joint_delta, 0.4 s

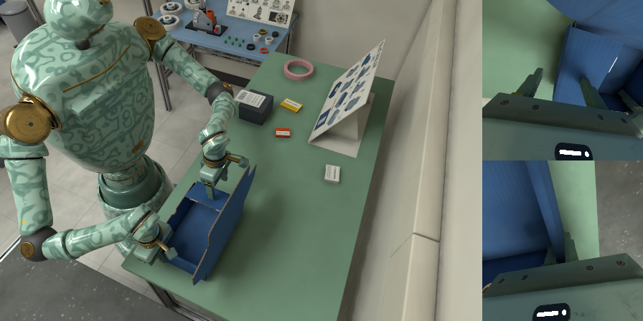R joints 38 39 -33 109 94 -131 -98, 469 -263 806, 8 1 -100, 8 -100 0, 9. L joints 71 5 -61 84 105 -133 119, 508 -12 886, 4 -7 -100, 9 -99 7, 74. Torso joints 275. Base. Camera 859 -461 1726, -32 54 -78, 87 50 -1

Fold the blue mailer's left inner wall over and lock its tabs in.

R499500501500499501496491 L500487484475488496498499 B500500500
